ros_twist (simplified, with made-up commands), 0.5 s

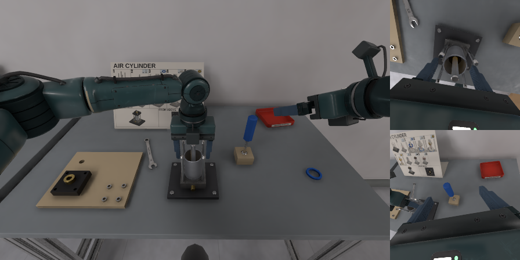R 484 -257 280, 77 28 -57, 34 -94 0, 110. L 468 5 131, 0 0 -100, -1 -100 0, 76. Base. Head 0 38. Camera 116 0 495, 79 0 -62, 0 -100 0

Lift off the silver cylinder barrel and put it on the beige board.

right_twist: {linear: {x: 0.000, y: 0.000, z: 0.000}, angular: {x: 0.00, y: 0.00, z: 0.00}}
right_gripper: {position: 0.110}
left_twist: {linear: {x: 0.000, y: 0.000, z: -0.020}, angular: {x: 0.00, y: 0.00, z: 0.00}}
left_gripper: {position: 0.076}
cmd_vel: {linear: {x: 0.000, y: 0.000}, angular: {z: 0.000}}
head: {pan: 0.00, tilt: 0.00}
